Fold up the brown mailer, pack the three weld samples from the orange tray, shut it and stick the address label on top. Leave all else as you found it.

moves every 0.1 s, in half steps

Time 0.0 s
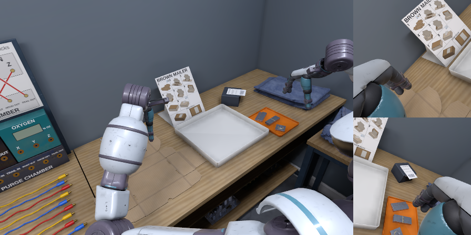C535 R617637463500600500476499597119t521486652i530630654m506630655e729629421 L454652446500600499523499403119t522514652i530370654m506370654e435665332

hold
R500494500e496508504 L500494500
R500482498e487514511 L500482500e502490504
R500468498e481512513 L500466500e504478506
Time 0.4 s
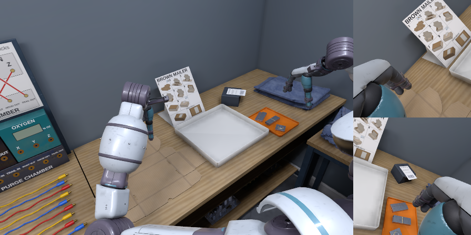C535 R617635463499600501476499597119t521486652i530630654m506630655e727630422 L454650446500600499523499403119t522514652i530370654m506370654e436664332

R500454500e477502513 L500452498e506468508
R500442500502500500500e475492513 L500440498502500500500e507460510
R500448500e478486509 L500448500e506460506
R500454498e482480507 L500454500e504460504
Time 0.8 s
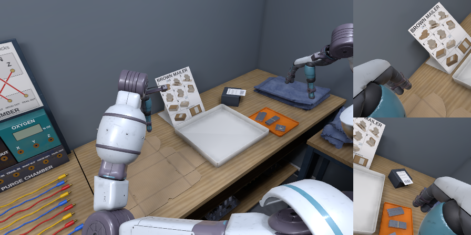C535 R617623463499600502476498597119t521486652i530630654m506630655e723629424 L454638445500600501523500403119t522514652i530370654m506370654e437657334

R500458500e484478505 L500458500e504460504
R500460500e486478503 L500458500e504462502
R500458500e486476503 L500458500e504460502
R500462500e488476501 L500460500e504462500
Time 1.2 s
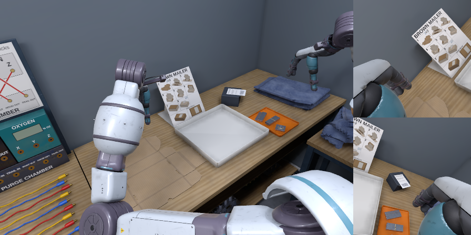C535 R617615463499600502476498597119t521486652i530630654m506630655e720624425 L454630445500600500523500403119t522514652i530370654m506370654e438648335

R500462500e486478501 L500462500e506464500
R500464500e484482501 L500464500e506462500
R498472502498500500500e486488499 L500474502e506466496
Re486500497 L500492502498500500500e508478496
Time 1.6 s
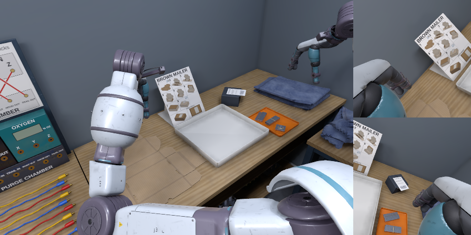C535 R617608463499600501476499597119t521486652i530630654m506630655e717620425 L454623445500600500523500403119t522514652i530370654m506370654e439641334

R500502502 L500502502e506494498
hold
hold
hold
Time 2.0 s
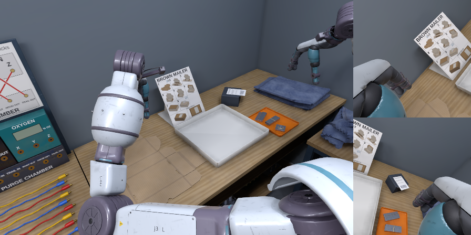C535 R617609463499600501476499597119t521486652i530630654m506630655e717621424 L454624446500600499523499403119t522514652i530370654m506370654e440640334

hold
B500501501
B500504503
B501509507
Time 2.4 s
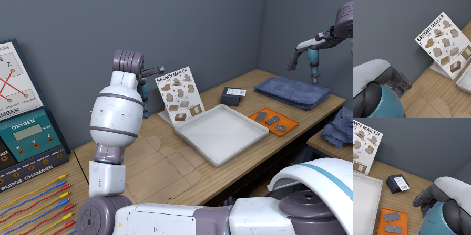C535 R615609463499600501476499597119t521486652i530630654m506630655e716621424 L453623445500600499524499403119t522514652i530370654m506370654e439640333

B502514511
B502518515
R494498500500500498500 B502522518
B502526520
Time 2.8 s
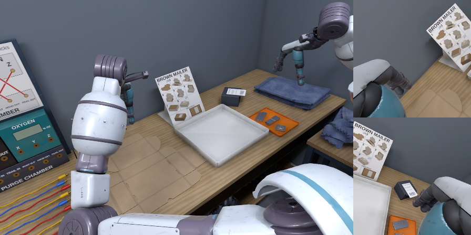C535 R599608463499600500471499596119t521486652i530630654m506630655e703621428 L437623436500600499528499404119t522514652i530370654m506370654e431640326

B502530523
B502533526
B503535528
B503536529
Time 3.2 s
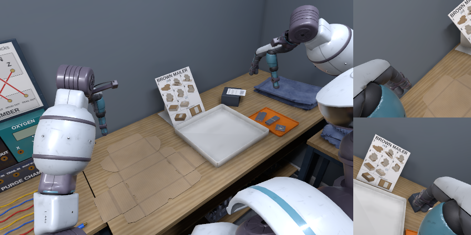C535 R573608459500600500464499593119t521486652i530630654m506630655e680621433 L413623421500600500535500407119t522514652i530370654m506370654e415640311

B503538530
B503539531
B503539531
B503538531
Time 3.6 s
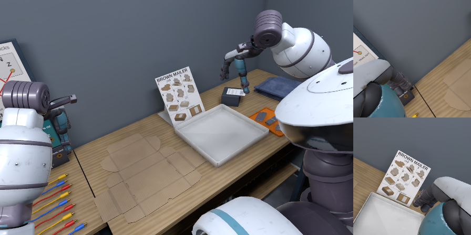C535 R546608454500600500457499590119t521486652i530630654m506630655e651621436 L390623403500600500543500410119t522514652i530370654m506370654e399640291

B503537530
B503536529
R502500500 B503534527
B502531525
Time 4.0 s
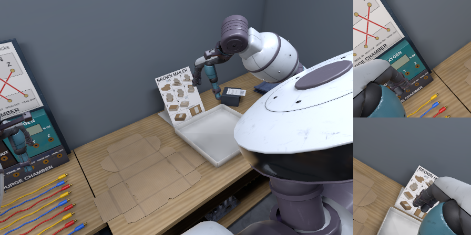C535 R517608446500600500449500586119t521486652i530630654m506630655e624621437 L366623382500600500550500414119t522514652i530370654m506370654e385640271

B502528522
B502525520
B502521517
L502500502 B502516513
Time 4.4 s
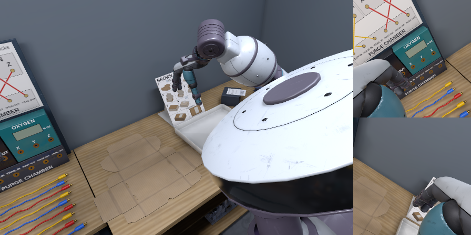C535 R496608437500600501444499583119t521486652i530630654m506630655e605621436 L350623364501600500556500417119t522514652i530370654m506370654e376640256

B501511509
B501507505
hold
hold
